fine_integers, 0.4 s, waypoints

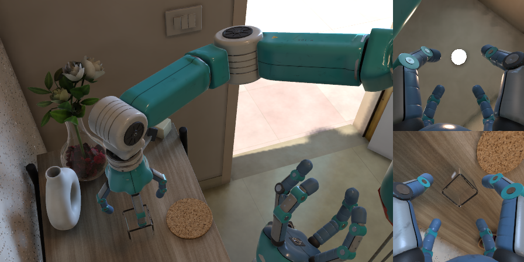R 523 -361 103, -1 0 -100, -4 100 0, 87, tips 0 -52 123, 49 0 123, 0 49 123, -49 0 123. L 314 -111 375, -57 -23 79, 14 -97 -19, 74, tips 0 48 124, 40 0 123, 0 -40 122, -40 0 123. Camera 550 101 774, -22 -65 -73, -95 32 0
52256,-36085,10344,602,-31351,-55,8695,0,-5151,12346,4882,0,12349,0,4883,12350,-4885,0,12349,31427,-11101,37531,9387,3444,-29033,7401,0,4764,12361,3974,0,12251,0,-3977,12250,-3977,0,12251

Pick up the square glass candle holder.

52584,-35885,8972,586,-31392,-51,8791,0,-5107,12347,5033,0,12346,0,5033,12346,-5035,0,12346,33994,-7008,36244,1737,780,-31280,8362,0,4864,12361,4874,0,12351,0,-4877,12350,-4877,0,12351
